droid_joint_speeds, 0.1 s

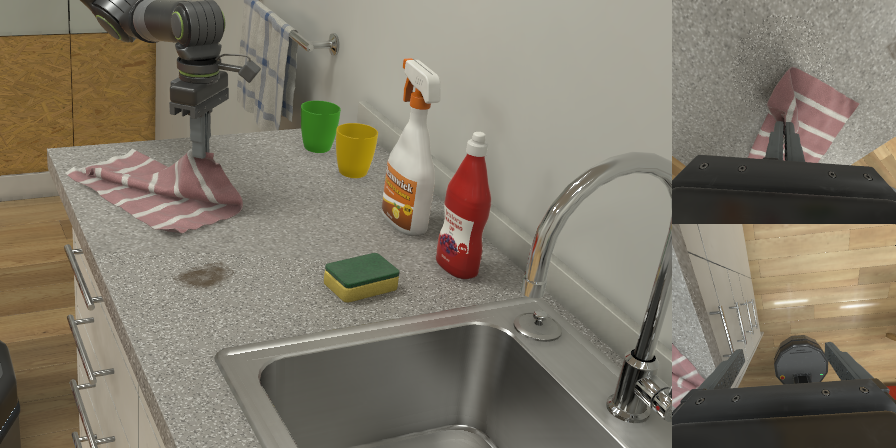R joints 69 -22 34 0 -99 34, 612 114 1051, 0 0 -100, 0 -100 0, 110. L joints 31 43 69 38 -102 37, 559 518 1002, 4 4 -100, 69 -72 0, 2. Torso joints 854. Camera 1968 67 1643, -79 40 -46, 41 91 9

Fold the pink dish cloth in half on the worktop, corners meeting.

[-0.01, -0.01, 0.01, -0.01, -0.01, 0.00, 0.00, 0.25, -0.29, -0.19, -0.31, 0.08, -0.60, 1.00, 0.000]
